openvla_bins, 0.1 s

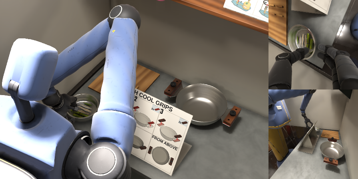R -297 115 1903, 18 32 93, -35 90 -24, 28, tips 0 -26 176, 15 25 178, -15 24 178. Base. Camera 1549, -1 -68 -73

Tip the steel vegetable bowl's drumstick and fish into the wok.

128 129 129 128 128 128 46 128 128 128 128 128 128 128 128 128 128 128 128
